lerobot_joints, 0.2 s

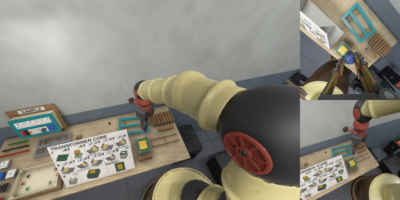R joints -16 -12 27 113 0 51 149, 419 116 1044, 0 0 -100, 73 -68 0, 31. Torso joints 195. Base. Camera 50 175 1684, 64 -15 -75, -22 -97 0
{"j1.pos": -16.5, "j2.pos": -11.6, "j3.pos": 27.3, "j4.pos": 113.2, "j5.pos": 0.1, "j6.pos": 51.1, "j7.pos": 149.4, "grip.pos": 23, "t1.pos": 195.4, "forward.pos": 0.0, "left.pos": 0.0, "turn_left.pos": 0.0}

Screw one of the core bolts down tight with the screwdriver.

{"j1.pos": -16.5, "j2.pos": -11.8, "j3.pos": 27.6, "j4.pos": 113.5, "j5.pos": 0.0, "j6.pos": 50.3, "j7.pos": 149.9, "grip.pos": 19, "t1.pos": 195.2, "forward.pos": 0.1, "left.pos": -0.1, "turn_left.pos": 0.0}
